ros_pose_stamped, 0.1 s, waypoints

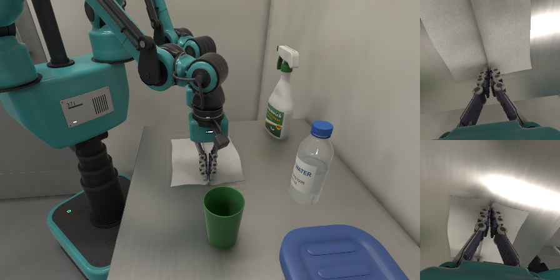R 645 12 20, 0 0 -100, -69 -72 0, 2. L 514 139 20, 0 0 -100, -69 -72 0, 2. Camera 954 -359 429, -53 65 -54, 78 63 0
right_pose: {position: {x: 0.6450, y: 0.0124, z: 0.0202}, orientation: {x: 0.928, y: -0.372, z: -0.001, w: 0.002}}
right_gripper: {position: 0.0020}
left_pose: {position: {x: 0.5136, y: 0.1392, z: 0.0204}, orientation: {x: 0.928, y: -0.374, z: 0.000, w: 0.002}}
left_gripper: {position: 0.0020}

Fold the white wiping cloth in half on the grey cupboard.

right_pose: {position: {x: 0.6455, y: 0.0125, z: 0.0353}, orientation: {x: 0.928, y: -0.372, z: 0.001, w: 0.001}}
right_gripper: {position: 0.0000}
left_pose: {position: {x: 0.5132, y: 0.1383, z: 0.0355}, orientation: {x: 0.929, y: -0.369, z: 0.001, w: -0.001}}
left_gripper: {position: 0.0000}
